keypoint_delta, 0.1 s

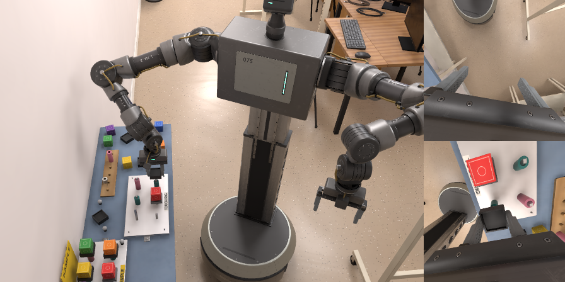R -218 1257 1099, 1 100 0, -100 1 -8, 47. L 396 988 709, 0 100 0, 93 0 -38, 110. Base. Camera 1359, 1 70 72, 100 -2 0

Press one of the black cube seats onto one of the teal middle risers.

R499510494491500499511499500 L500500501 B500500500
